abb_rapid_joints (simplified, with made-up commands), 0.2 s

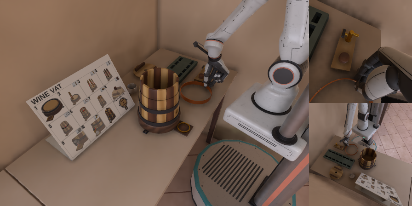R joints -5 8 142 -41 44 116, 405 -16 792, 5 32 -94, -13 -94 -33, 0, tips 22 59 174, 32 78 177, 9 79 176, -15 60 80, -32 59 72. Torso joints 483. Camera -69 865 1533, 53 -51 -68, -69 -72 0
MoveAbsJ [-4.9,8.4,141.5,-40.6,43.9,116.2], v10, fine, tool0;
g_MoveTo 0.0;
Set_thumb [21.7,59.2,174.2];
Set_index [32.4,77.8,176.8];
Set_middle [9.1,78.8,176.3];
Set_ring [-14.6,60.4,79.9];
Set_little [-31.7,59.3,72.3];
Set_torso [483.1];

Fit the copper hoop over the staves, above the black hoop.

MoveAbsJ [-3.8,7.3,141.7,-38.6,43.7,113.4], v40, fine, tool0;
Set_thumb [24.6,85.2,163.0];
Set_index [30.2,65.5,171.8];
Set_middle [8.0,65.5,169.6];
Set_ring [-14.8,60.8,79.8];
Set_little [-30.6,59.0,72.6];
